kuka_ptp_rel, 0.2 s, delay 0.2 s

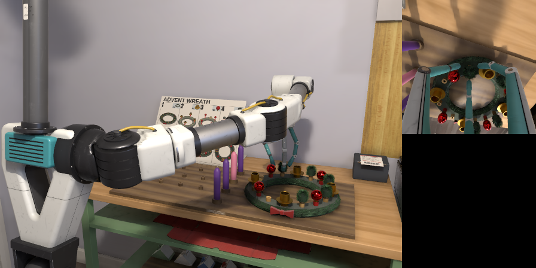R joints 108 46 -92 45 -92 99 -79, 706 -447 927, -1 -4 -100, -21 -98 4, 51, tips 0 -32 199, 27 16 199, -27 16 199. Torso joints 237. Base. Camera -540 -656 1371, 89 38 -25, 39 -92 -1

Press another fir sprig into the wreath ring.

PTP_REL {A1 2.24, A2 -1.01, A3 1.01, A4 2.46, A5 0.84, A6 2.88, A7 8.30}
GRIP(51.1)
